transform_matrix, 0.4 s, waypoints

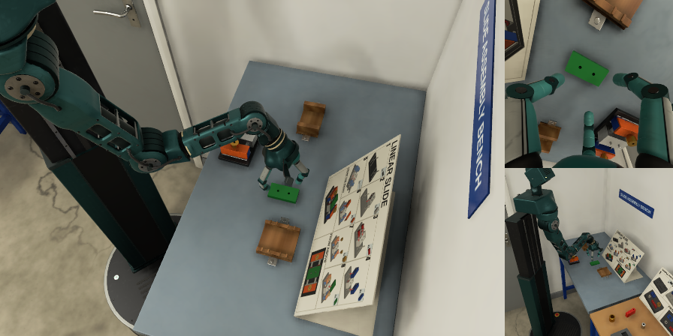R 243 423 74, -1 -1 -100, -77 -64 1, 85, tips 0 -51 152, 44 25 152, -44 25 152. Base. Camera 791 78 1128, -49 23 -84, 51 86 -6
matrix: 0.642 -0.767 -0.006 0.243 -0.767 -0.642 -0.010 0.423 0.004 0.011 -1.000 0.074; gripper: 0.085; thumb: 0.000 -0.051 0.152; index: 0.044 0.025 0.152; middle: -0.044 0.025 0.152
base: 0.000 0.000 0.000

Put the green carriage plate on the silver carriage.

matrix: 0.646 -0.763 -0.003 0.264 -0.763 -0.646 -0.007 0.420 0.003 0.007 -1.000 0.055
